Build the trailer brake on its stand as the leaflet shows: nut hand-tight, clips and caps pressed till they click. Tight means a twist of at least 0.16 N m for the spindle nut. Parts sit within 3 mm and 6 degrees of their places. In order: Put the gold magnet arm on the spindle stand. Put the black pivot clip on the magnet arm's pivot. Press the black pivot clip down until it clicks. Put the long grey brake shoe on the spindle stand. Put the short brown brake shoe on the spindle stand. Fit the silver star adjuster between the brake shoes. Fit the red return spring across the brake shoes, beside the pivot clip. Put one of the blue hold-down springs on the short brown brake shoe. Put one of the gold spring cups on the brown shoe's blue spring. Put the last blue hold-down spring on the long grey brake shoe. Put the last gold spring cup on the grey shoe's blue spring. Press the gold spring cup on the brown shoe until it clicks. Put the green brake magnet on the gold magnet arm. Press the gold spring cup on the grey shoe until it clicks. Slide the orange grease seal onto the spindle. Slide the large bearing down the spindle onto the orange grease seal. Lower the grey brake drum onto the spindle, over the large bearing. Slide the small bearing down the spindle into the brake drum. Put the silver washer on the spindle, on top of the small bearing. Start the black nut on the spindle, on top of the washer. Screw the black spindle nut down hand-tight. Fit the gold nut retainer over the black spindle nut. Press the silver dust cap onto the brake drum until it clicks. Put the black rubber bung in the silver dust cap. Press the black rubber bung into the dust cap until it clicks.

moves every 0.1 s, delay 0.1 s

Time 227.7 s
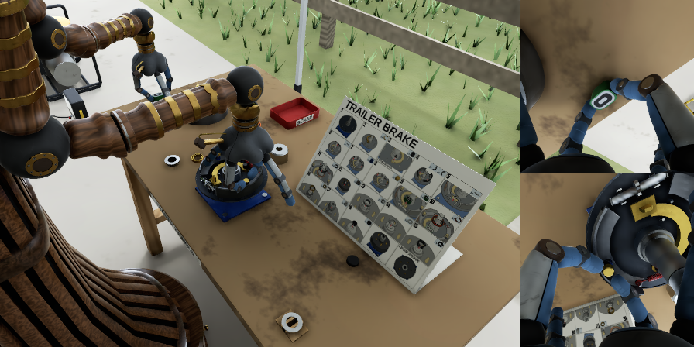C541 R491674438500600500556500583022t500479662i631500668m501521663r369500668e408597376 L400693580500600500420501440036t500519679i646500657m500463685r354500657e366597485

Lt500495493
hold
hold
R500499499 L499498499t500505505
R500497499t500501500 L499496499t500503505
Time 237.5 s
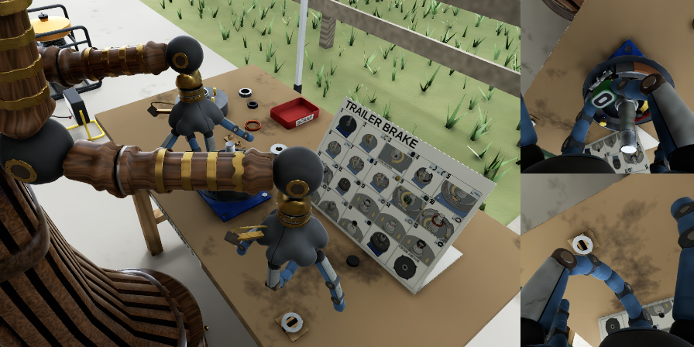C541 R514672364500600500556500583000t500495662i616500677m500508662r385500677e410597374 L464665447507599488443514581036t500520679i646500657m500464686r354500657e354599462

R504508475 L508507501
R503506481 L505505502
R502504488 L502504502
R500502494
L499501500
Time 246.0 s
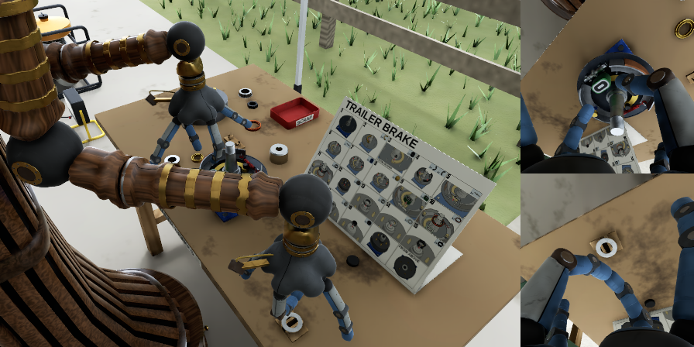C541 R516675353500600500556500583000t500495662i616500677m500508662r385500677e414598373 L462655452505600495435507575054t500530679i646500657m500456679r354500657e357599463

L493488531503484504500
L499494535502483503500
L505499539502482502500
L509502540501482501500
L509503540500482501500
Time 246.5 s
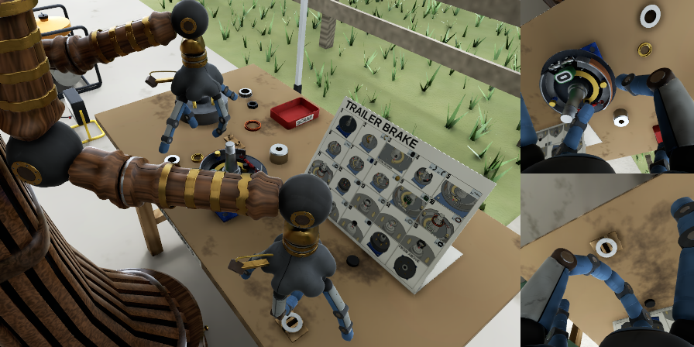C541 R516675353500600500556500583000t500495662i616500677m500508662r385500677e414598373 L462650471500600500414500551054t500530679i646500657m500456679r354500657e358599464

L509502540500482500500
L508503539501482500500
L509503539501483500500
L509504539500483500500
L510505539500483499500
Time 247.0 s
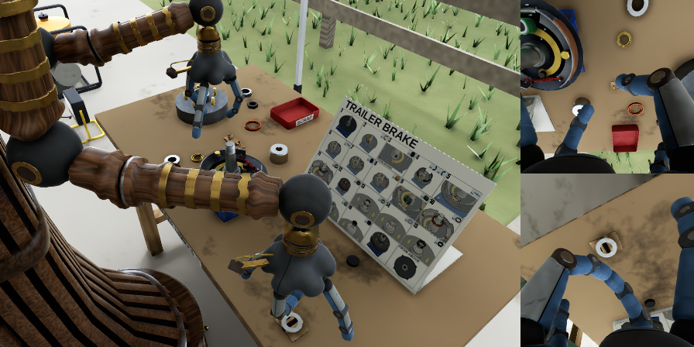C541 R516675353500600500556500583000t500495662i616500677m500508662r385500677e414598373 L467652492500600500402500519054t500530679i646500657m500456679r354500657e367598470

L511508538501484499500
L514511536501486500500
L517516535501488500500
L520519535501489499500
L521521534500490499500
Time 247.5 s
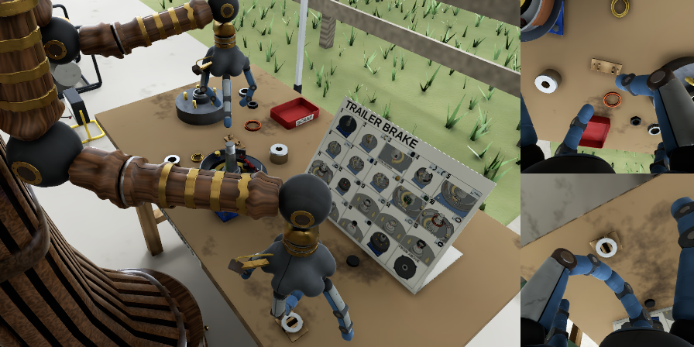C541 R516675353500600500556500583000t500495662i616500677m500508662r385500677e414598373 L476658513499600500400499491054t500530679i646500657m500456679r354500657e378596478

L521522534500491499500
L521522534501491499500
L521521533501491499500
L519519529501492499500
L516517525501493499500
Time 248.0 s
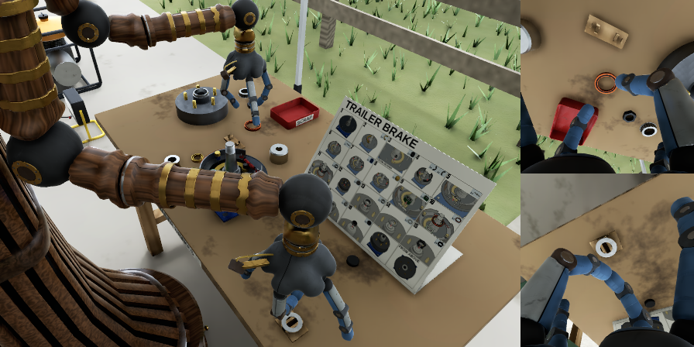C541 R516675353500600500556500583000t500495662i616500677m500508662r385500677e414598373 L489670531499600500404499473054t500530679i646500657m500456679r354500657e393591489

L511512518501495499500
L506507511501497499500
L502503504
L500501501
L500500500500500499500
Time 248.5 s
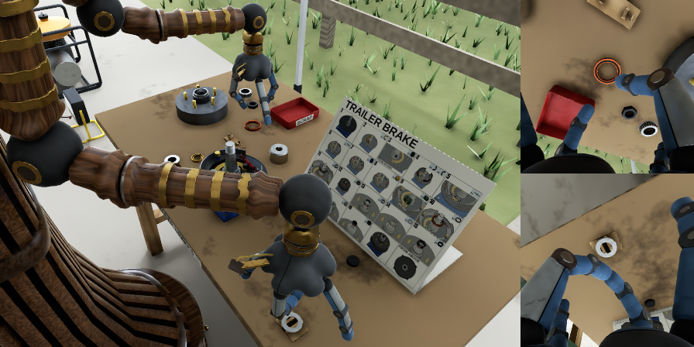C541 R516675353500600500556500583000t500495662i616500677m500508662r385500677e414598373 L494675538499600500406499467054t500530679i646500657m500456679r354500657e402586494

hold
L499501499t500511498m500501496
L499502499t500514499i500500501m500502499
L499504500t500503497i498500503m500513496r503500502
L499507500t500502495i500500501m500502496r501500500
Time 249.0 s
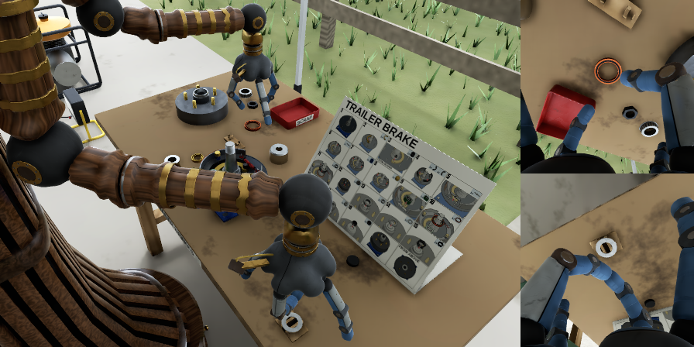C541 R516675353500600500556500583000t500495662i616500677m500508662r385500677e414598373 L494675538500600500406500466063t500541677i646500657m500457677r354500658e401586494

L499509500t500497499i498500502m500508496r501500501
L499512500t500505499i501500499m500494499r498500498
L499514500t500499499i500500499m500502499r500499500
L499516500t500491495i497500503m500512494r504500504
L499516500t500500501i501500499m500499500r497500497
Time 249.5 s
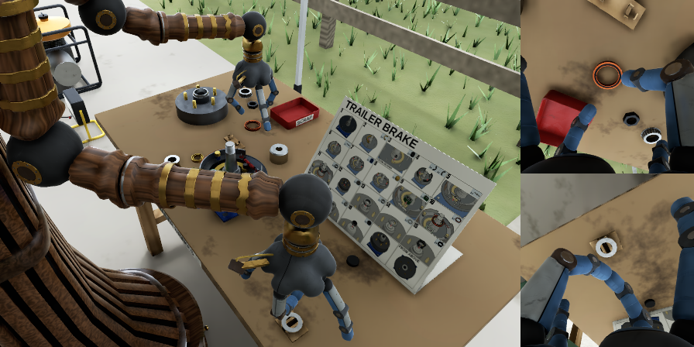C541 R516675353500600500556500583000t500495662i616500677m500508662r385500677e414598373 L494681539500600500406500467057t500539674i643500660m500463673r358500661e403585495

L499515500t500497499i501500499m500505497r498500498
L499514500t500506500i504500497m500490502r496500496
L499512500t500501499i500500499m500499499r500500499
L499510500t500505500i502500498m500493502r498500498
L499507499t500502499i502500498
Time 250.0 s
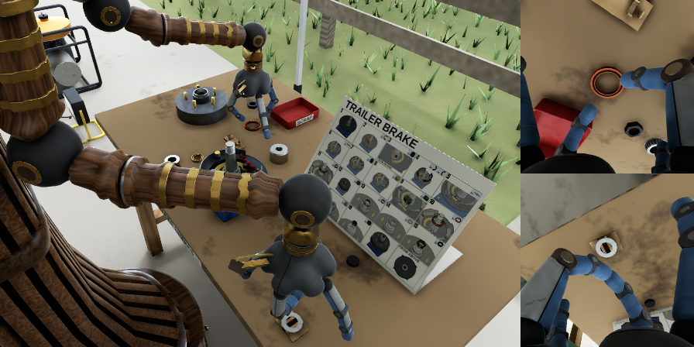C541 R516675353500600500556500583000t500495662i616500677m500508662r385500677e414598373 L494689539500600500406500467055t500538672i643500660m500464671r356500659e406584496

L499505499t500502499
hold
Lm500499500
Lt500500501
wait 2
L499503500
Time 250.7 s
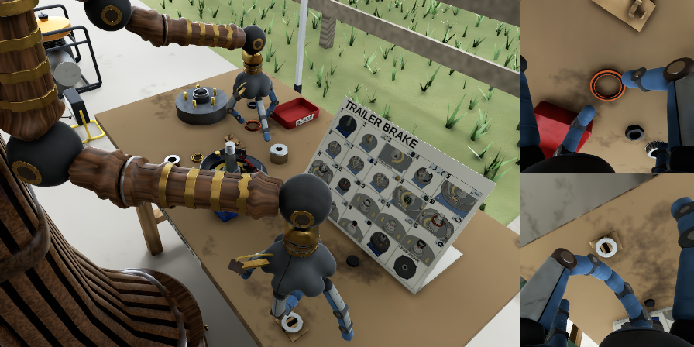C541 R516675353500600500556500583000t500495662i616500677m500508662r385500677e414598373 L494691539500600500406500467061t500541672i644500659m500460672r354500657e406583497

L499505500
L499506499
L499506499
L499506500
L499505500
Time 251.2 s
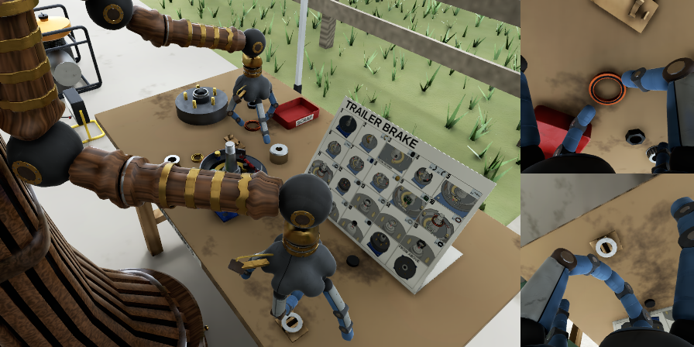C541 R516675353500600500556500583000t500495662i616500677m500508662r385500677e414598373 L493693538500600500406500466061t500541672i644500659m500460672r354500657e407583497

L499505500
L500505500
L500504500
L499504500
L499504499
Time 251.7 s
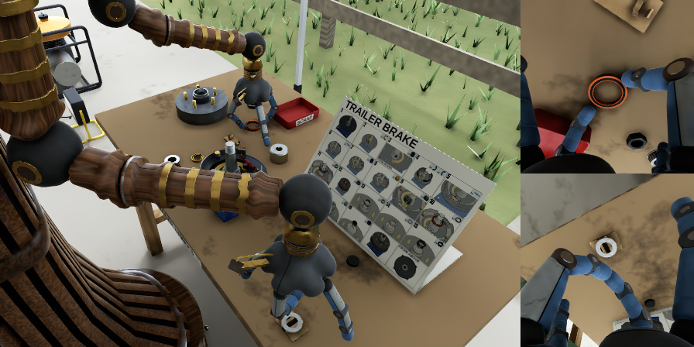C541 R516675353500600500556500583000t500495662i616500677m500508662r385500677e414598373 L493696539500600500406500466061t500541672i644500659m500460672r354500657e409582498

L499503499
L499500500
L499500500
hold
hold
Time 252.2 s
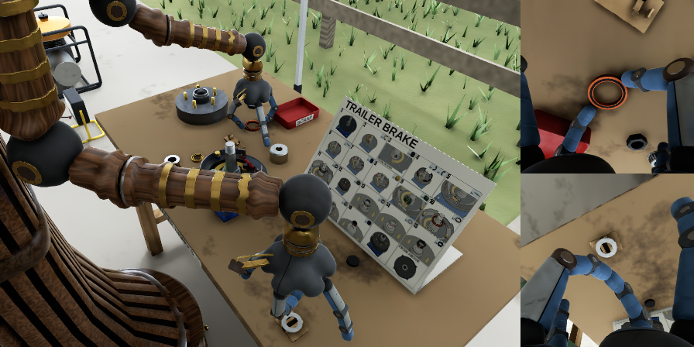C541 R516675353500600500556500583000t500495662i616500677m500508662r385500677e414598373 L494696539500600500406500467061t500540672i644500659m500460672r354500657e409581498

hold
hold
L499501499
L499502499
hold
L499502500t500501500
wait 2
Lt500496495i502500498m500505493
L499503499t500494492
Lm500504493
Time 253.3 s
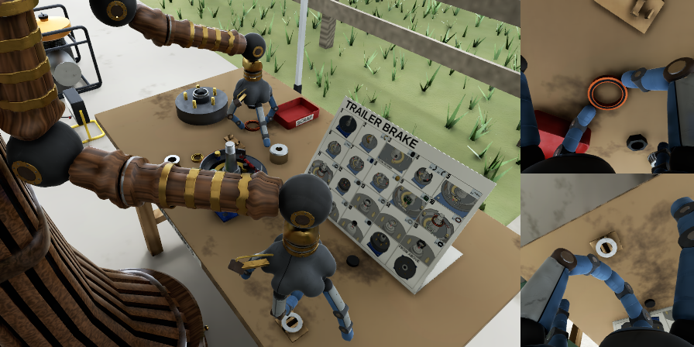C541 R516675353500600500556500583000t500495662i616500677m500508662r385500677e414598373 L493697539500600500406500467059t500540671i644500660m500461670r354500657e410581498

L499501500t500498498m500499500
L499501500t500501504i502500498m500503500r502500502
L499502500t500499503i499500501m500506498r505500505
Li496500503r507500506
Lt500497499i496500504m500505497r508500506
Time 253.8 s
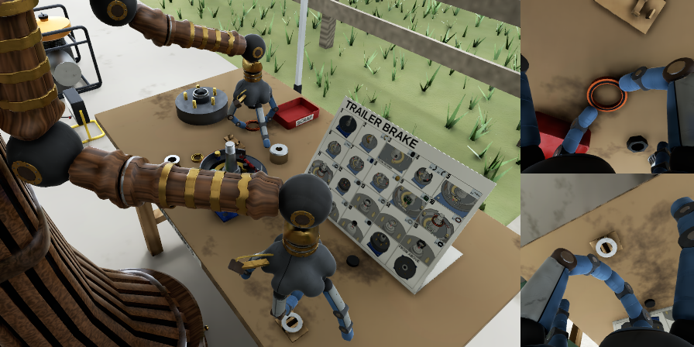C541 R516675353500600500556500583000t500495662i616500677m500508662r385500677e414598373 L494697539500600500406500466051t500536667i642500661m500465665r356500659e410581498

Lt500497498i496500503r507500505
Li496500503r508500506
Li497500502r508500505
hold
Lm500504498r504500503
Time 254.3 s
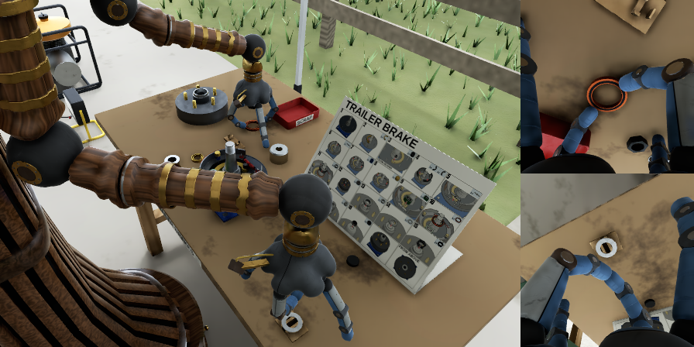C541 R516675353500600500556500583000t500495662i616500677m500508662r385500677e414598373 L494697539500600500406500466050t500535667i633500668m500465665r368500668e410581498

hold
hold
L499500500
Li504500497r499500499
L499498499t500496497m500505497
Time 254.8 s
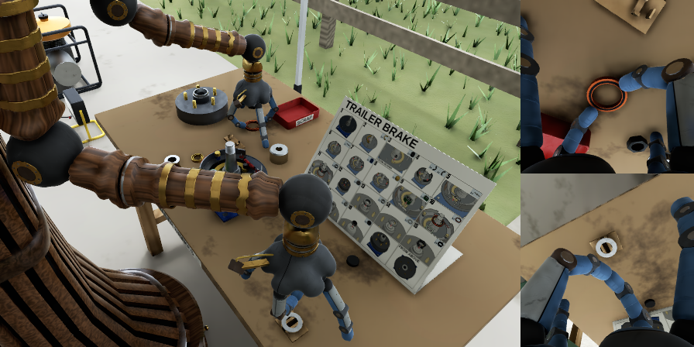C541 R516675353500600500556500583000t500495662i616500677m500508662r385500677e414598373 L494697539500600500406500466050t500535667i631500670m500465664r371500671e410581498

L499497499
L499497500r502500501
L499496500t500495497i503500498m500505497r504500502
L499496500i501500499m500506497r506500503
L499497500i499500500r507500504
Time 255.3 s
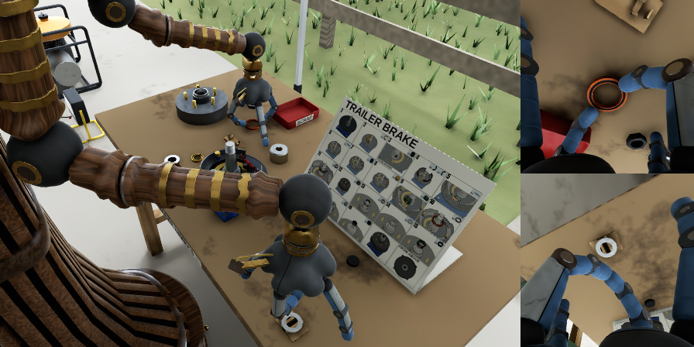C541 R516675353500600500556500583000t500495662i616500677m500508662r385500677e414598373 L494695539500600500406500467049t500535665i632500669m500466664r372500671e408582498

L500497500i498500501r508500504
Li494500504r507500503
Li492500505r505500502
hold
Li497500501r502500501
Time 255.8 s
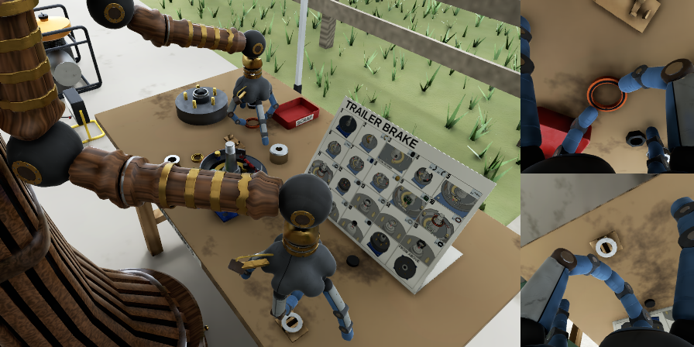C541 R516675353500600500556500583000t500495662i616500677m500508662r385500677e414598373 L494694539500600500406500466049t500535665i627500672m500466664r383500676e408582497

Lt500494497i498500501
Li498500501
Li496500502
hold
hold
hold
Li498500501
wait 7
L499497499
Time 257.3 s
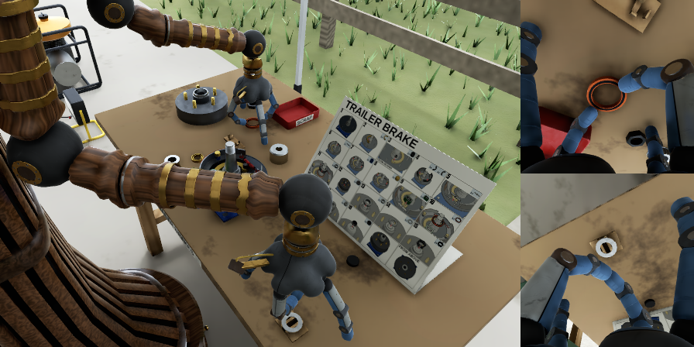C541 R516675353500600500556500583000t500495662i616500677m500508662r385500677e414598373 L494694539500600500406500467049t500534665i618500677m500465664r384500677e408582497

L499492499
L498486500
L498481500
L498477498
L499474496500501500500
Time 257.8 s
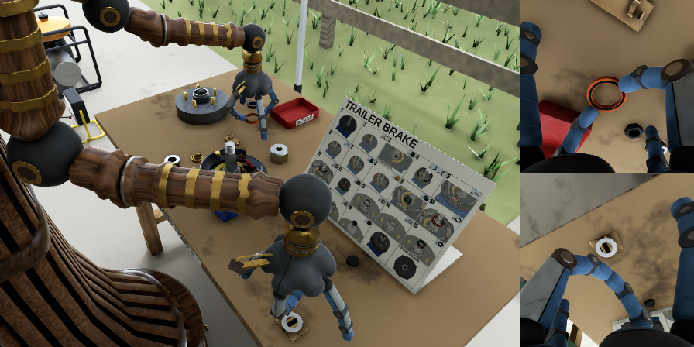C541 R516675353500600500556500583000t500495662i616500677m500508662r385500677e414598373 L493688539500600500406500467049t500534665i618500677m500465664r384500677e405584496

L497475492500502500500
L497476488500504501500
L497478482500505501500
L498479479500506500500
L496481478500506500500
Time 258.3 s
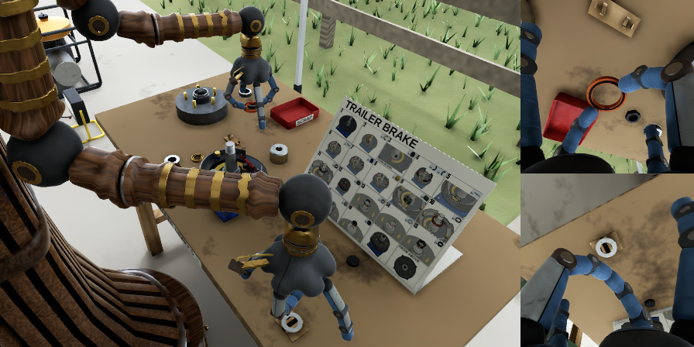C541 R516675353500600500556500583000t500495662i616500677m500508662r385500677e414598373 L493674533500600500404501471049t500534665i618500677m500465664r384500677e398588491

L496480478500507501500
L496481477499507501500
L497480477499506501500
L496481477500506501500
L496481477500507500500
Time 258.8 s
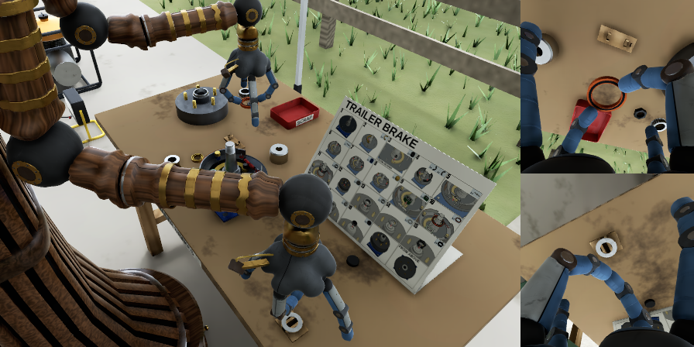C541 R516675353500600500556500583000t500495662i616500677m500508662r385500677e414598373 L491663521500600500401500483049t500534665i618500677m500465664r384500677e393591486

L496481477499507500500
L497481477499506501500
L497482477500506501500
L496485477500506500500
L495489475500506500500
